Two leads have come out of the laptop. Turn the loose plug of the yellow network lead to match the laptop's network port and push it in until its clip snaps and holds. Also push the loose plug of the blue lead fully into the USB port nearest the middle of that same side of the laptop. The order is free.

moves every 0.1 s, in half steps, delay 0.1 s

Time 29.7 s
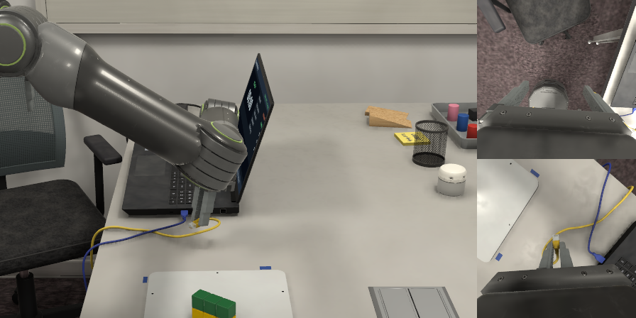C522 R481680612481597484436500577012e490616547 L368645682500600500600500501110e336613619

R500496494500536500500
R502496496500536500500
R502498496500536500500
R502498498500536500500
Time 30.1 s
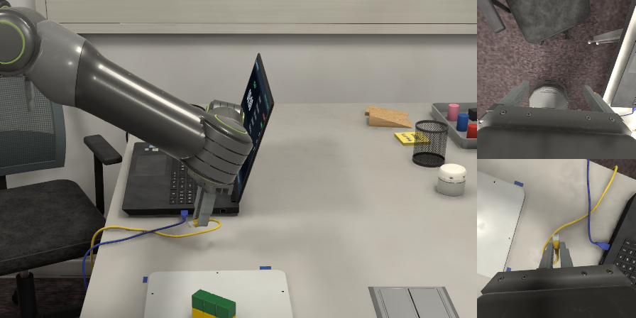C522 R482680611478597489457500590012e492613545 L367645682500600500600500501110e336613619

R502498500500536500500
R502500500500536500500
R504500500502536498500
R504500502502536498500
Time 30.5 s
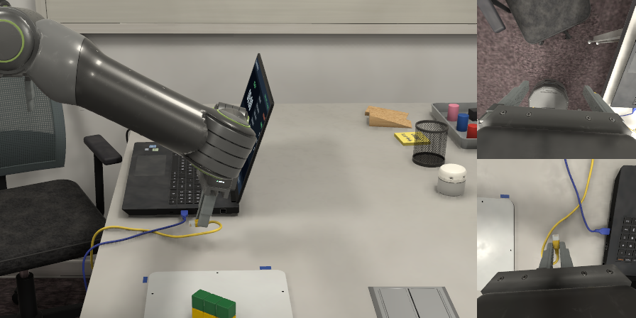C522 R482680611475597495484500599012e493610542 L367645682500600500600500501110e336613619

R504500504500536500500
R506502504500536500500
R506502506500536500500
R506502508500536500500
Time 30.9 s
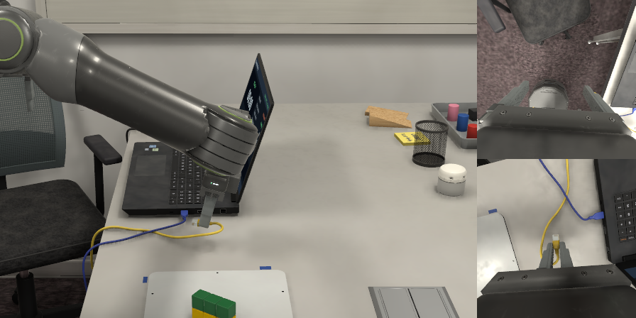C522 R484681613476597504515500599012e494607540 L367645682500600500600500501110e336613619

R506502508500536500500
R508502510500536500500
R508502510500536500500
R508502510500536500500
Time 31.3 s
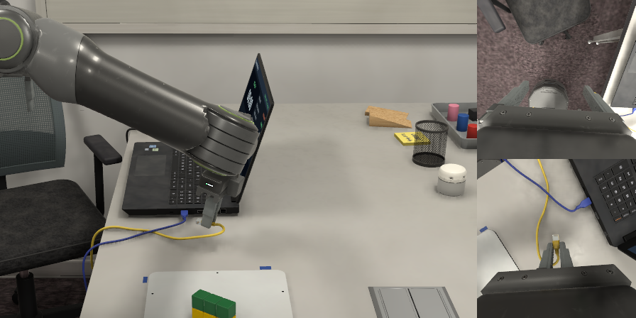C522 R486682615477597509539501592012e494607539 L367645682500600500600500501110e336613619

R508504512500536498500
R508504514500534498500
R508502514502534500500
R508502514502534500500
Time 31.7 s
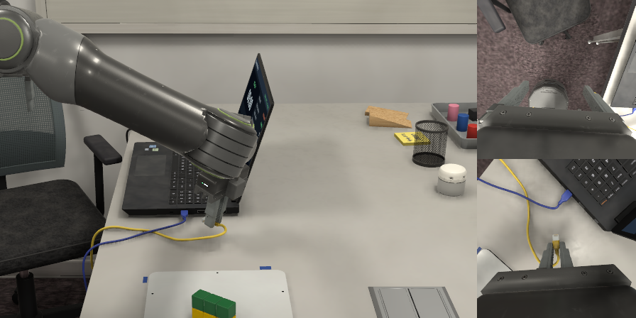C522 R488683618481597516565501576012e493609539 L367645682500600500600500501110e336613619

R506504512500534500500
R506504514500534500500
R506504516500532500500
R506504516500532500500
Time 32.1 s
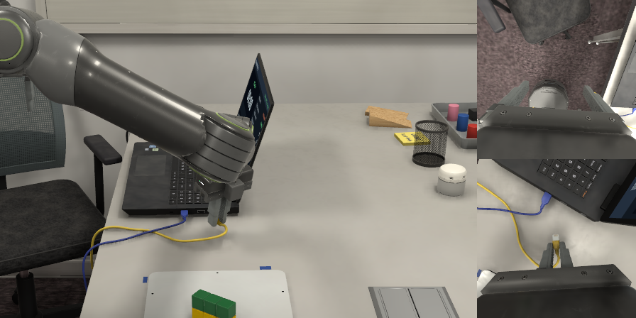C522 R490684621485597520581501559012e492611540 L367645682500600500600500501110e336613619

R506502516500532498500
R504502516500532498500
R504504514500530500500
R504504514500528500500
